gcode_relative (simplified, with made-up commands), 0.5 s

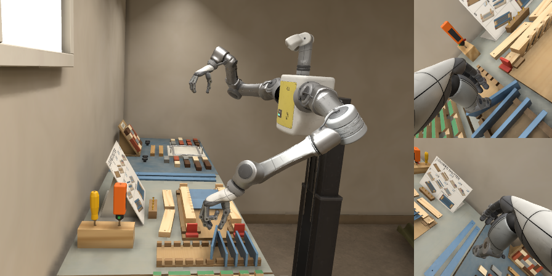R 503 -321 1366, 0 1 -100, 98 21 0, 62, tips 12 12 134, 25 90 136, 6 89 136, -11 90 131. L 528 515 948, -2 1 -100, -96 29 2, 19, tips 16 -33 134, 25 -68 136, 6 -69 135, -11 -43 71. Base. Camera 748 1664 1475, -14 -97 -18, -99 14 6

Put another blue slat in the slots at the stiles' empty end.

T1 G91 G1 X0.0 Y0.0 Z0.0 A0.0 B0.0 C0.0 S61.8
T2 G91 G1 X-0.1 Y4.6 Z-11.3 A-0.5 B-0.4 C1.3 S19.2
